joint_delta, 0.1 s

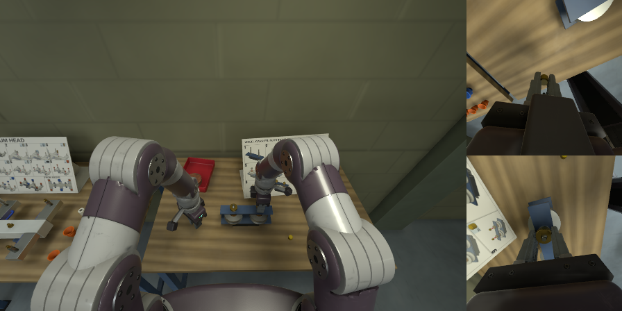R joints -10 27 32 89 0 31 -76, 452 -116 131, 1 0 -100, -100 6 -1, 30. L joints -9 12 39 107 0 22 -31, 374 137 148, 1 0 -100, -65 -76 -1, 16. Torso joints 805. Base. Camera 24 -1 835, 72 -1 -69, -1 -100 0

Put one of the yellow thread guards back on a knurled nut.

R500502501500500497770470 L506474478510500545571485 B500500500
